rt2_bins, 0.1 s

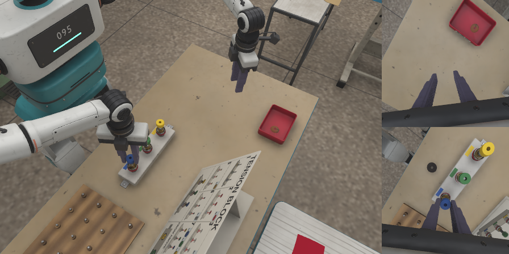R 417 -91 91, 0 0 -100, 85 53 0, 26. L 534 338 130, 0 0 -100, 73 -68 0, 44. Base. Camera 801 -361 915, -30 48 -83, 82 58 3

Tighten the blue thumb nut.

0 128 128 128 128 128 89 225 128 128 128 128 128 128 168 128 128 128
